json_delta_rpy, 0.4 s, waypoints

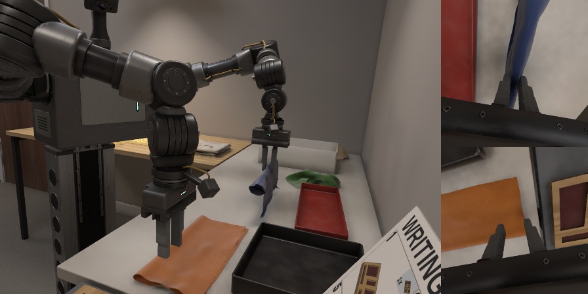R 590 -165 863, 0 0 -100, 31 -95 0, 33. L 518 293 907, 0 0 -100, -94 -35 0, 14. Base. Camera 966 -488 1161, -62 75 -22, 76 65 5

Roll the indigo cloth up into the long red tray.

{"left": {"position": {"x": 24.7, "y": 16.3, "z": 15.8}, "rotation": {"roll": 0.0, "pitch": 0.0, "yaw": 0.5}, "grip": 0.05}}
